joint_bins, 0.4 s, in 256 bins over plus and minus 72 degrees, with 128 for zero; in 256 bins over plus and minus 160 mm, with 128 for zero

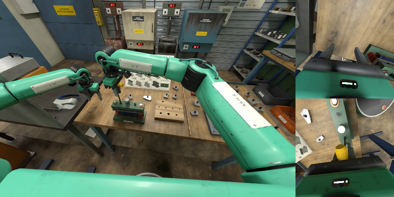R joints 94 -9 -85 71 -88 95 2, 543 199 227, 0 0 -100, -98 19 0, 19. L joints 88 62 -95 97 -92 83 -140, 593 397 115, 0 0 -100, 8 -100 0, 68. Torso joints 678. Base. Head 3 46. Camera 136 7 610, 69 3 -72, 5 -100 0

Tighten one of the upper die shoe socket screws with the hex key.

128 128 127 128 129 128 176 26 128 128 128 128 128 128 128 157 128 128 128 128 128 128
